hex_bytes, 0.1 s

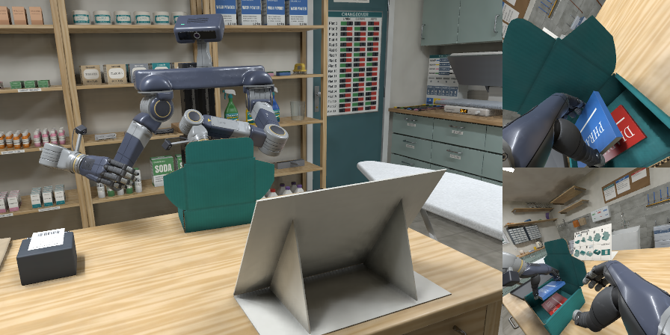R -374 313 1180, 78 51 35, 53 -26 -80, 50, tips 15 14 124, 21 79 126, 4 79 126, -12 80 122, -28 81 110. L -131 382 1240, 27 96 5, -28 3 96, 88, tips 15 3 125, 21 -102 125, 4 -96 126, -12 -96 122, -27 -95 107. Base. Camera 1347, -1 25 97, 100 3 0

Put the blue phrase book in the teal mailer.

8008008008008008007A880080080080080080080080080080080080080080080085080E8918177357FE3E0800800800800800800800800800800800800800800800800800800
